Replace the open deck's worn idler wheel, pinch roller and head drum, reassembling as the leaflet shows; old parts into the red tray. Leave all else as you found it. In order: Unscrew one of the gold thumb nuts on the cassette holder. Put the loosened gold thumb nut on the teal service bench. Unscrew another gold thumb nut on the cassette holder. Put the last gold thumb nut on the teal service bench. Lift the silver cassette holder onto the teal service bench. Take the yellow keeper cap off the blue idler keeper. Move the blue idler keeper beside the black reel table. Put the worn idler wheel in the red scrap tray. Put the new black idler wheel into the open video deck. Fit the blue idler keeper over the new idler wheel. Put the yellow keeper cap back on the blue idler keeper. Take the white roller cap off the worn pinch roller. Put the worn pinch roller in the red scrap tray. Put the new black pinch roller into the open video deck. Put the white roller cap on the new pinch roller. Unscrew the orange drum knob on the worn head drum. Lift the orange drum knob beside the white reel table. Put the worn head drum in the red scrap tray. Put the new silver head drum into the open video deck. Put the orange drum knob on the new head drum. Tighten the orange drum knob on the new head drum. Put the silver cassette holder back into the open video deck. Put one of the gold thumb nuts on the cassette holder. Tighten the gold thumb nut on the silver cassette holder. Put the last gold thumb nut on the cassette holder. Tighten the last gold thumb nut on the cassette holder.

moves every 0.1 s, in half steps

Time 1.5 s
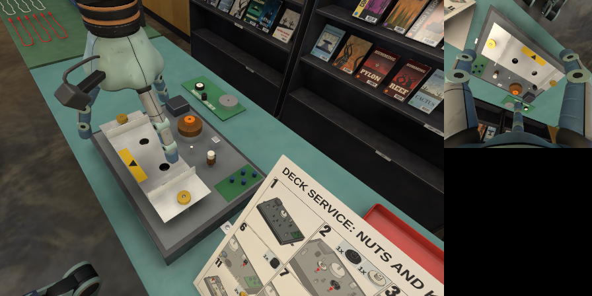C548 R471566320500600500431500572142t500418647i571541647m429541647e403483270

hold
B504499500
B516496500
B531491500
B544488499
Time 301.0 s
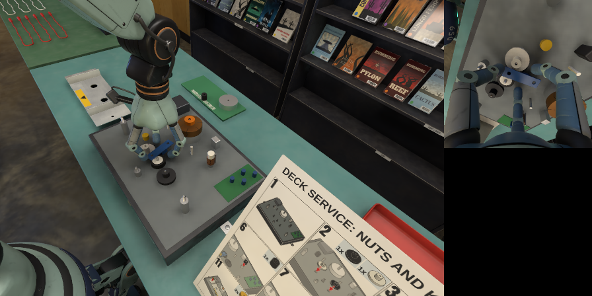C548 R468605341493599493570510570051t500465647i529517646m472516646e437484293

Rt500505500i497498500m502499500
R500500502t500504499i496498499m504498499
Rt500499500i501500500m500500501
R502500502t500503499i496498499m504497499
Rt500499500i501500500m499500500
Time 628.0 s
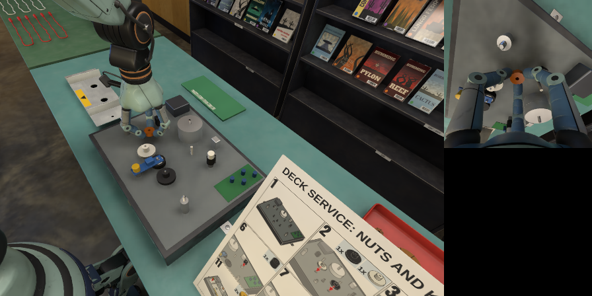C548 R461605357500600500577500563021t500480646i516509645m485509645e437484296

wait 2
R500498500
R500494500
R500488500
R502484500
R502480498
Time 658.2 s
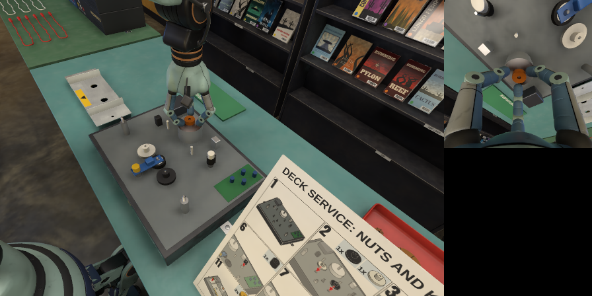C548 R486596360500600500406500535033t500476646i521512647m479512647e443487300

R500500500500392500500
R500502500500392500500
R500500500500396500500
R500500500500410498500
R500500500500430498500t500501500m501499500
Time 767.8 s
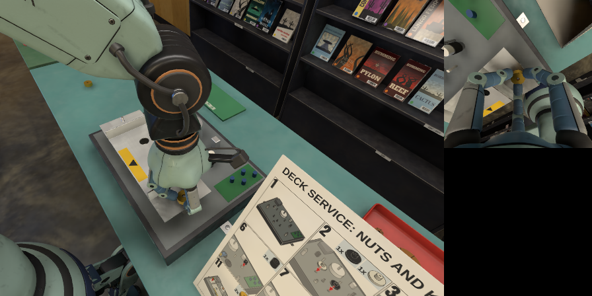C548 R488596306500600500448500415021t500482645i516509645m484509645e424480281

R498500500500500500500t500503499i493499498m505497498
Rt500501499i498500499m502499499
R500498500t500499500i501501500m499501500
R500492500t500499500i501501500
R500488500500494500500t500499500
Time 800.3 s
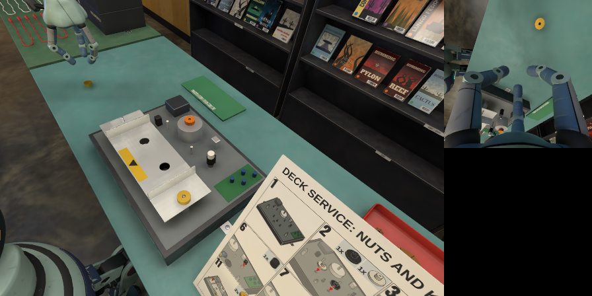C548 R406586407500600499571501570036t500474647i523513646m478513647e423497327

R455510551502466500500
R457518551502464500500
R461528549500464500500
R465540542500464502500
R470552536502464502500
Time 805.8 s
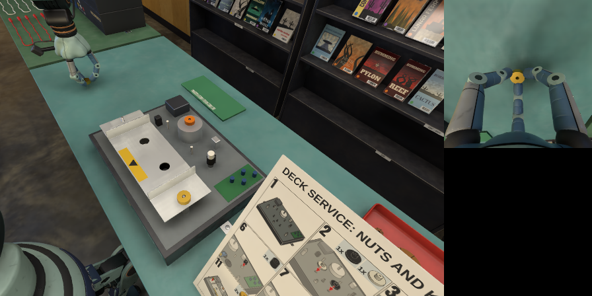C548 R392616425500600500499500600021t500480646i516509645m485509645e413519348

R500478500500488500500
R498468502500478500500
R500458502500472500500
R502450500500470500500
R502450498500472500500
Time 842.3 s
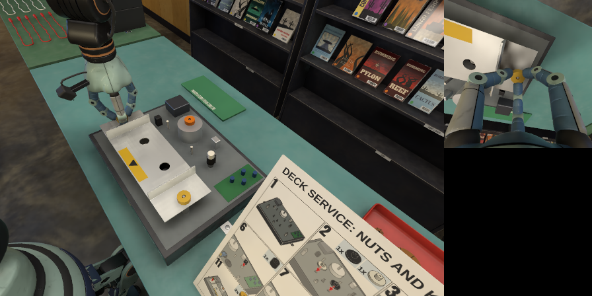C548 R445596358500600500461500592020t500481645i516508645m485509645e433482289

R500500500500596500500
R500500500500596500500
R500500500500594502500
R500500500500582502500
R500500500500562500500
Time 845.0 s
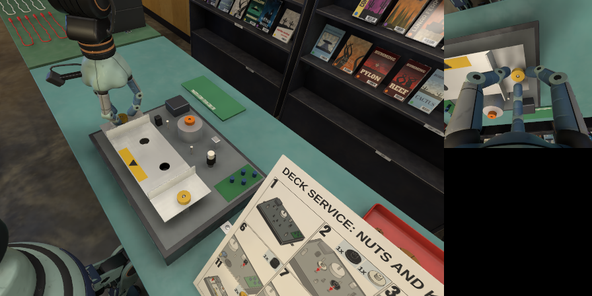C548 R445594358500600500492500600030t500477646i520512646m480512647e432482288

R500500500500402500500i501500500
R500500500500404500500
R502500500500404500500
R502500500500404500500
R500500500500402500500
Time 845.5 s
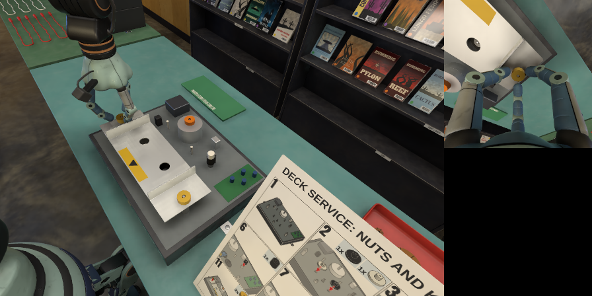C548 R445594358500600499416500554031t500476647i521512646m480512647e432482289

R500500500500404500500
R500500500500404500500
R500500500500402500500
R500500500502414500500
R500500500502428500500
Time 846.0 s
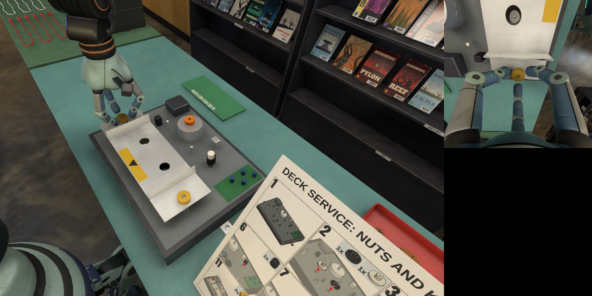C548 R445594359500600500404500472031t500476647i521512646m480512647e432482288

R500504500500450500500
R500510498
R500510498500496500500
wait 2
R500502500t500501500
Rt500504499i496498499m505498498
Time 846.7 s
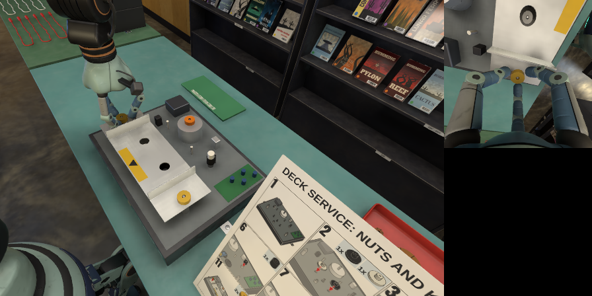C548 R445596358500600500409500458031t500476646i520512646m480512647e433482289

Rt500507497i492495497m509495496
Rt500508497i490494496m511494495
Rt500505498i494496497m507496497
Rt500503499i497498499m505497498
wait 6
R500500500500524500500
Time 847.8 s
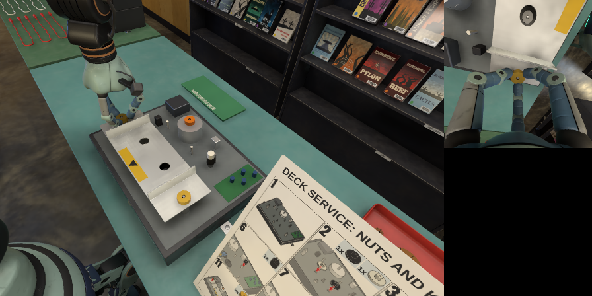C548 R445596358500600500408500460022t500481645i516509645m484510645e433482289

R500500500500552500500
R500500500500574500500
R500500500500588500500i496499498
R500500500500594500500t500504499i495499498m505495498
R500500500500596500500t500505498i493498497m506495497
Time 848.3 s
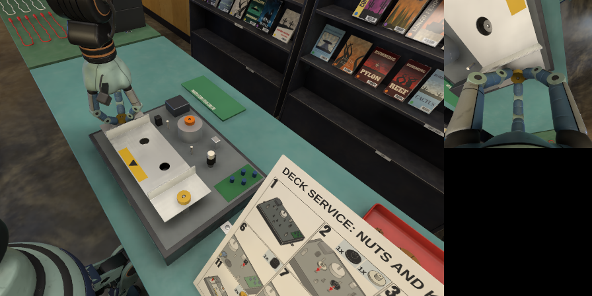C548 R445596358500600500406500534021t500481645i516509645m484510645e433482289

R500500500500596500500t500506498i492497497m507494497
R500500500500596500500
R500500500500598500500i493497497
R500500500500596500500m507494496
R500500500500596500500
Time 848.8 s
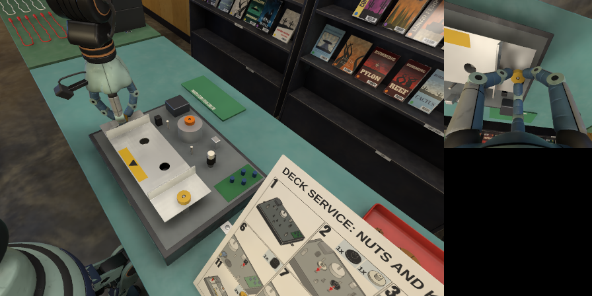C548 R445596358500600500470500595021t500481645i515509645m484509645e433482289

R500500500500596502500
R500500500500594502500
R500500500500596500500
R498500500500582500500
R498500500500562500500
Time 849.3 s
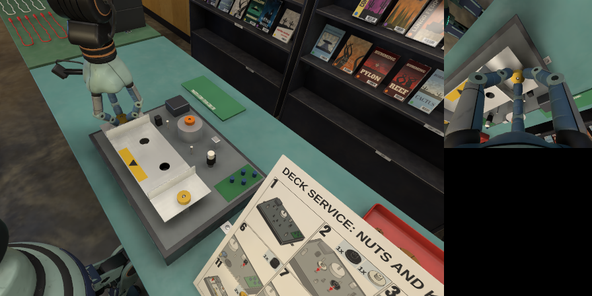C548 R445596358500600500549500587021t500481645i515509645m484509645e433482289

R500500500500534500500
Rt500504498i495498497m506495497
Rt500502499i496499498m504496498
hold
Ri497499499m503497498
Rt500501500i499500500m501499500
Rt500499500i501500500m499501500
Rt500498500i501501500m499501500
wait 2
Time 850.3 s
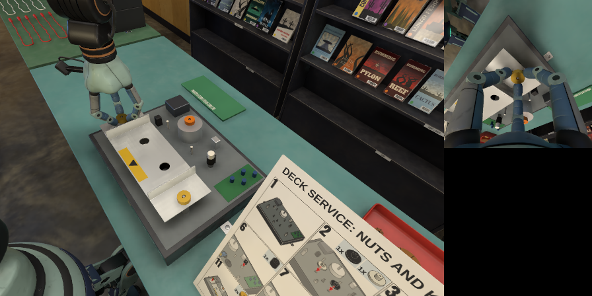C548 R445596358500600500557500582025t500479646i517510645m482510645e433482289

hold
R500494500
R500488500500496500500
R500490500500476500500
R500496500500452500500i501501500m499500500
R500498500500430500500t500499501i503501501m498501501
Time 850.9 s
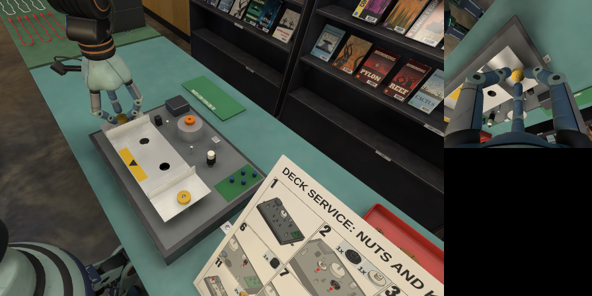C548 R445594358500600500541500591025t500479646i517510645m482510645e432482288

R500500500500412500500t500498501
R500500500500404500500i503501501m498501501
R500500500500402500500i502501501
R500500502500404500500t500499500
R500500502500404500500m499501500
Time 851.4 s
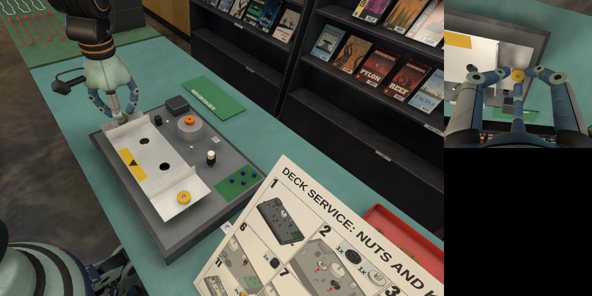C548 R445594359500600500456500590031t500477646i520511646m480511646e432482288

R502500500500404500500
R502500498500404500500
R500500498500404500500
R498500500500406500500
R498500500500402500500
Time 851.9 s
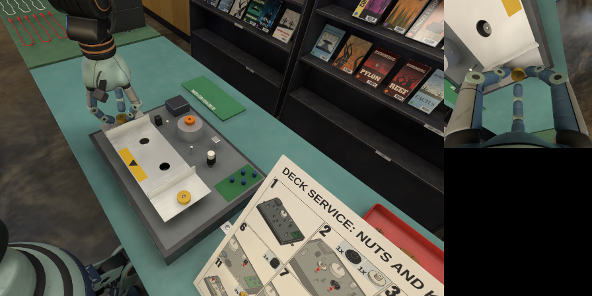C548 R445594358500600500402500522032t500476646i521512646m479512646e432482288

R500500500500406500500
R500500500500420500500
R502502500502438500500
R500508500502466500500
R500512500
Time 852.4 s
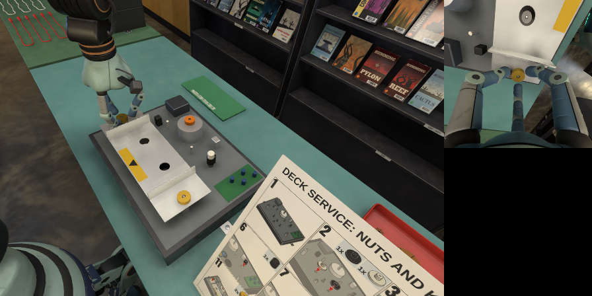C548 R445595358500600500409500458032t500476646i521512646m479512646e432482289

hold
R500504500
hold
Rt500502499i498499499m502499499
R500500500t500505498i494496497m506496497
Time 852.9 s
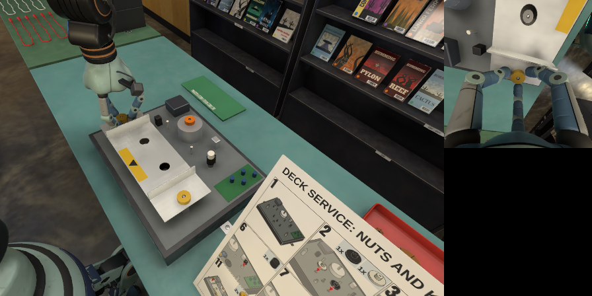C548 R445596359500600500409500458030t500477646i519511646m480512646e433482289

Rt500508497i490494496m510494496
Rt500507498i491495496m509495496
Ri492496497m507496497
Ri493496497m507496497
hold
Rt500504498
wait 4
R500500500500524500500
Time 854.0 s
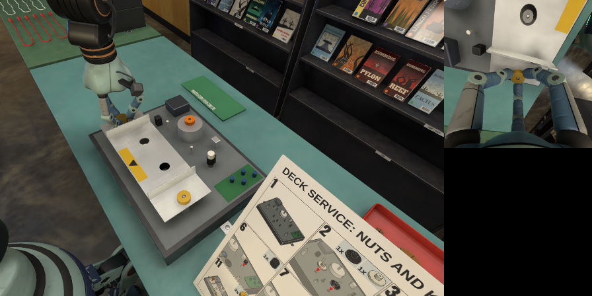C548 R445596359500600500408500460021t500482645i516509645m484509644e433482289

R500500500500550500500
R500500500500574500500
R500500500498588500500
R500500500498594500500
R502500500500596500500
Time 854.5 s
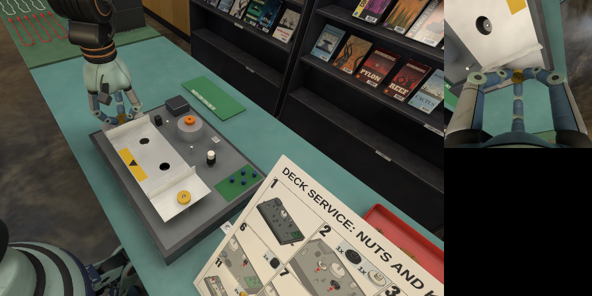C548 R445596359500600500406500534021t500481645i516509645m484510644e433482290

R502498498500598500500
R500498498500598500500
R500500500500596500500i492497497m506495497
R500500500500596500500
R500498500500598500500
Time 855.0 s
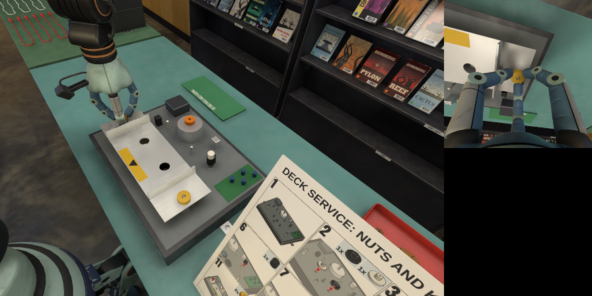C548 R445596358500600500469500595021t500481645i516509645m484509645e433482290

R500498500500598500500
R500500500500596500500
R500500500500592500500
R500498500500580500500
R500498500500562500500
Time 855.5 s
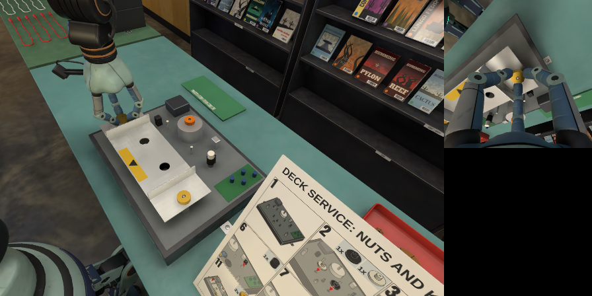C548 R445596359500600500549500587021t500481645i515509645m484509645e433482290

R500498500500534500500
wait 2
R500498500500500500500
hold
Rt500502499i496498498m503498498
Rt500501500i499500500m501500500
R500496500t500499500i501501500m499501500
R500490498
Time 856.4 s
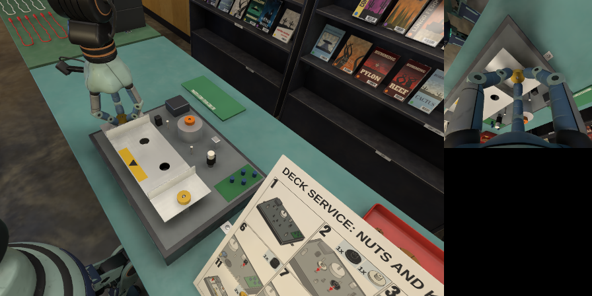C548 R445596359500600500557500582023t500480645i516510646m483510645e433482290

R500488498500488500500
R500492500500464500500
R500498502500440500500t500499501i502501501m498501501
R500500502500418500500t500497501i503502501m497501501
R500500500500406500500t500497501i504502501
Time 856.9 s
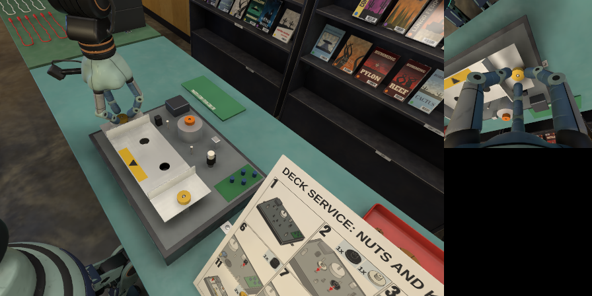C548 R445594359500600500519500598026t500479646i518511646m482511645e432482288

R500500500500404500500m498501501
R500500500500404500500t500498501
R500500500500404500500m499501501
R500500500500402500500
R500500500500406500500
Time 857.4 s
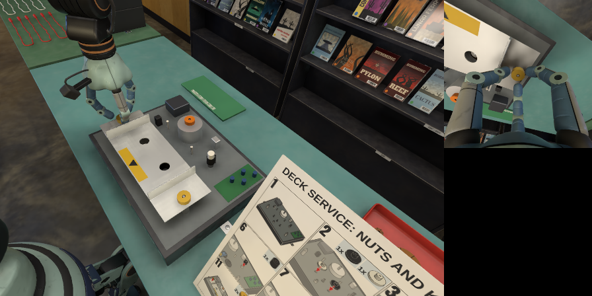C548 R445594359500600500434500575032t500476647i520512646m480512647e432482288

R498500500500404500500
R498500500500404500500
R500500500500404500500
R500500500500404500500
R500500500500412500500
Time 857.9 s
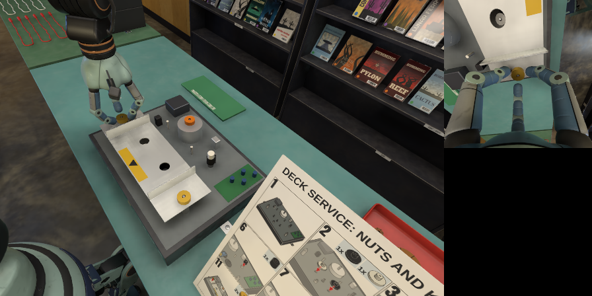C548 R445594359500600500400500494032t500476647i520512646m479512647e432482288

R500500500500428500500
R500504500500452500500
R500512500500478500500
R500512500
R500506500
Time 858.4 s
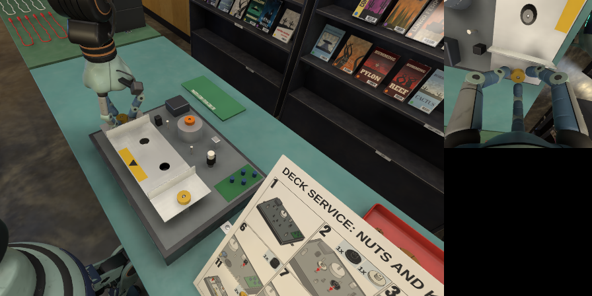C548 R445596359500600500409500458032t500476647i520512646m479512647e433482290

hold
hold
Rt500502499i498499499m503498499
Rt500507497i492495496m509495496
Rt500503499i497498499m503498499
Rt500507498i492495497m508495496
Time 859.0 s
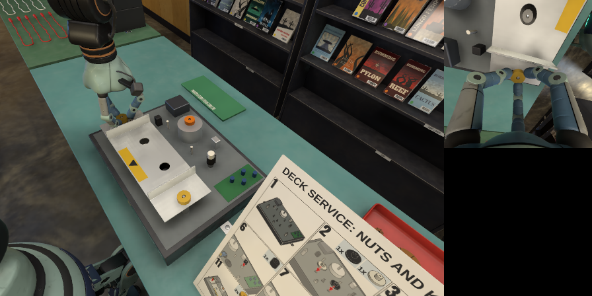C548 R445596359500600500409500458021t500481645i517510645m485509645e433482290

Rt500510496i487492494m512493494
Rt500507497i490494495m509495495
Rt500507497i489494495m510495495
hold
Ri490494495m509495496
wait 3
R500500500500516500500
R500500500500536498500
R500500500500556498500
R500500500500570500500
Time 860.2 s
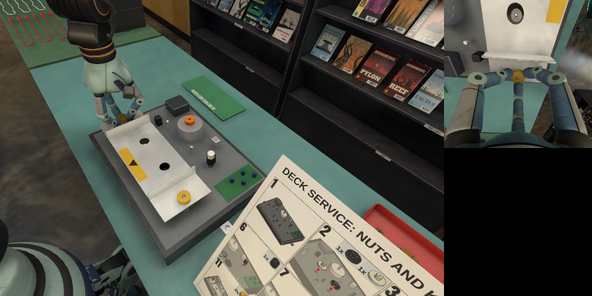C548 R445596359501600500402501482020t500481645i517509645m486509645e433482290

R502498500500576500500t500508497i488495495m509493495
R502498500500578500500
R500500500500574500500t500509496i486493493m511492494
R500500500500568500500t500510495i484492491m513491492
R500500500500556500500t500511495m514491492
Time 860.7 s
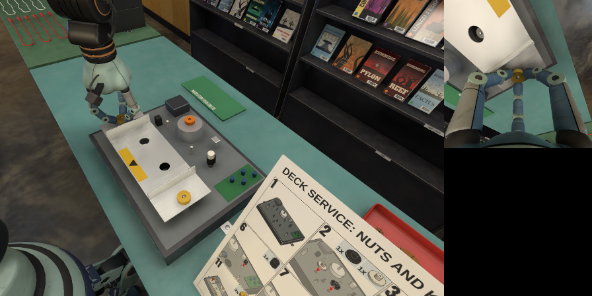C548 R445596359500600499413500549020t500482645i516509645m486509645e433482290

R500498498500544500500t500509496i487493493m511492494
R500498498500534500500t500507497i490495495m508494496
R500500500500528500500
R500500500500524500500
R500500500500524500500
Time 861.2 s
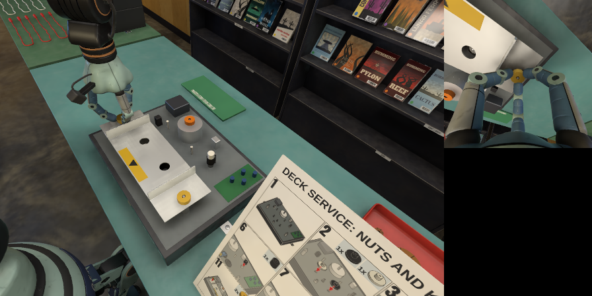C548 R445596359500600500433500574020t500482645i516509645m485509645e433482290

R500500500500522500500
R500500498500524500500
R500500498500524500500
R500500500500524500500
R500500498500524500500t500508496i488494494m511492494
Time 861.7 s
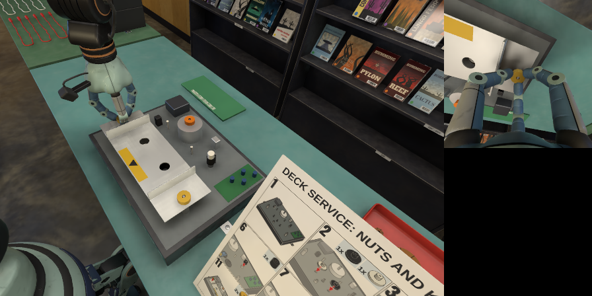C548 R445596359500600500451500587020t500482645i516509645m486509645e433482290

R500500498500524500500t500507497i489496495m508493495
R500500498500524500500t500508496i487495494m510491494
R500500498500524500500t500510496i485494493m512490493
R500500498500522500500t500511495i484493492m514489492
R500500500500524500500
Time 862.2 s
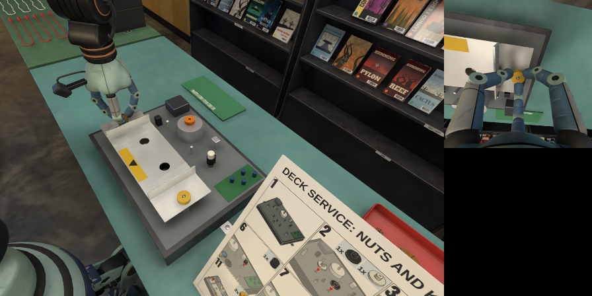C548 R445596358500600500471500596019t500482645i516509645m486510645e433482290

R500500500500524500500
R500500498500522500500m512488492
R500500498500518500500
R498500498500512502500
R498500498500508502500
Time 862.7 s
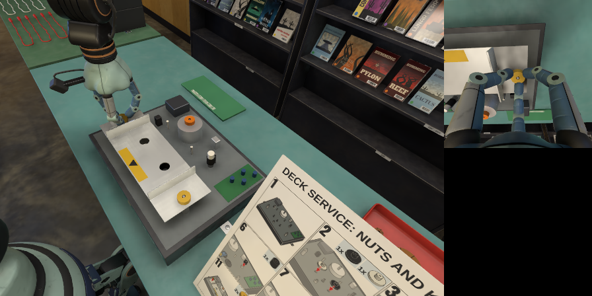C548 R445596358500600500489500599019t500482645i516509645m486510645e433482290

R500500498500508500500
R498500498500508500500
R498500498500508500500i483494491m512487491
R498500498500508500500
R498500498500508500500
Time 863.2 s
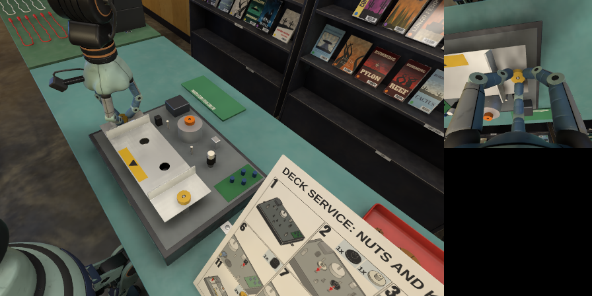C548 R445596358500600500496500600019t500482645i516509645m486510645e433482289

R500500498500508500500
R500498498500508500500i483495492m511486492
R498498498500508500500
R498500498500508500500
R500500500500508500500
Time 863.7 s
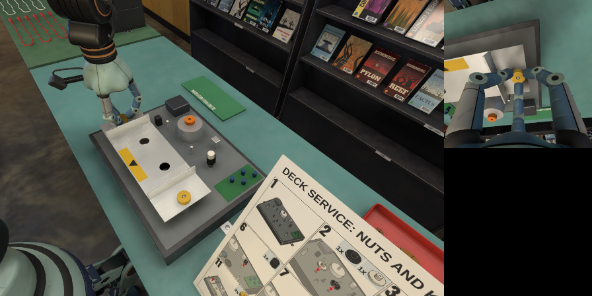C548 R445596358500600500503500600019t500482645i515509645m486510645e433482289

R500500500500508500500
R500500500500500500500
R500500500500496500500
Rm511485491
hold
hold
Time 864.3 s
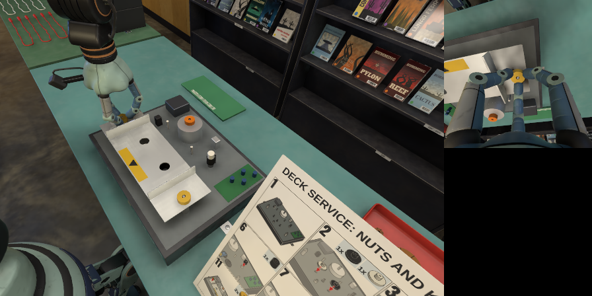C548 R445596359500600500504500600019t500482645i515509645m486509645e433482290

Rt500509496i487496494m510491494
Rt500503499i495498498m503496498
Rt500499500i501500500m499500500
Rt500497500i502502500m497501500
Rt500497500i502502500m497501500
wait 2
Rt500498501i502501501m497501501
Rt500498501i503501501m496501501
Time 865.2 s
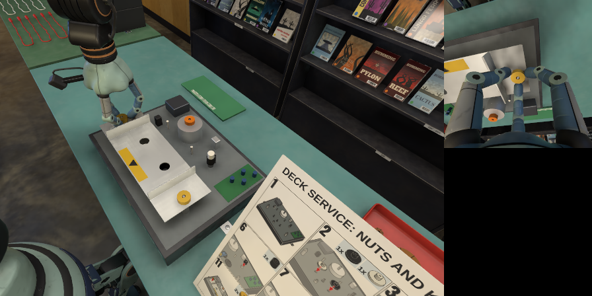C548 R445596359500600500504500600028t500477646i519511646m482511645e433482290

Rt500497501
Ri502501501m497501501
R500496500
R500494500i501501500
R500488500
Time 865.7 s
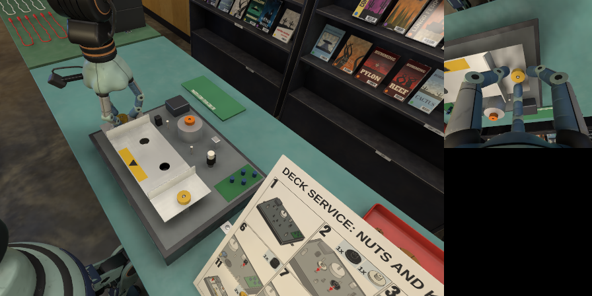C548 R445595358500600500504500600034t500475647i521513646m478512646e433482289

R500482500
R500482500i501500500
R500482500
R498474500
R498462500t500498500i501501500m498501500
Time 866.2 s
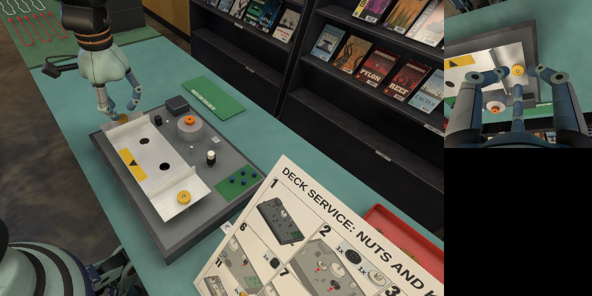C548 R445589359500600500504500600034t500475647i522513646m478512647e432481286

R498452498
R496442496t500495500i504502500m496503500
R489440493t500493500i506503500m494504500
R485440491t500496500i504502500m496502500
R481444485t500491500i509505500m491505500
